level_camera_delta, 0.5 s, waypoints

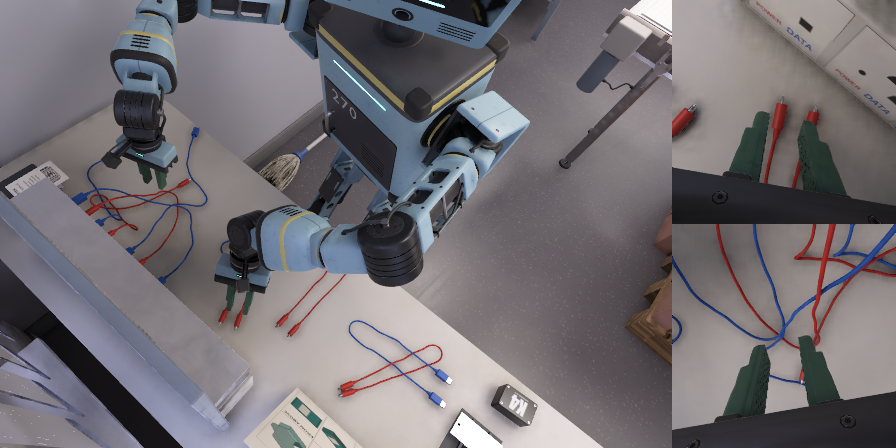R -295 855 573, -4 99 -10, -94 0 35, 27. L -79 944 311, -10 87 -48, -98 0 20, 27. Base. Camera 1008, 13 86 50, 99 -15 0

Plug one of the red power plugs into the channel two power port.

R500500500 L499546490501499500495
